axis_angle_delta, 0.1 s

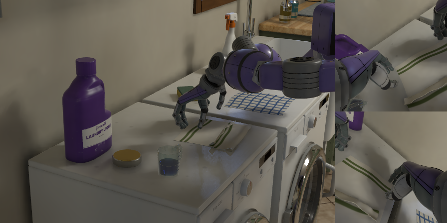R 410 -386 918, -3 2 -100, 78 -62 -3, 31, tips 15 24 124, 21 70 125, 4 70 126, -12 70 121. L 528 -237 918, -4 2 -100, -78 62 4, 31, tips 15 -24 124, 21 -70 125, 4 -70 125, -12 -70 122. Camera 1045 1272 1545, -26 -90 -35, -96 27 1

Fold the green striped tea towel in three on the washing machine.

right position: 0.5 -1.1 -1.6; rotation: 0.06 -0.03 -1.00 3.6; gripper: 3.2; thumb: 0.0 0.0 0.0; index: 0.0 0.0 0.0; middle: 0.0 0.0 0.0; ring: 0.0 0.0 0.0
left position: 0.6 -1.9 -1.6; rotation: -0.28 0.14 -0.95 3.2; gripper: 3.1; thumb: 0.0 0.0 0.0; index: 0.0 0.0 0.0; middle: 0.0 -0.1 0.0; ring: 0.0 0.0 0.0
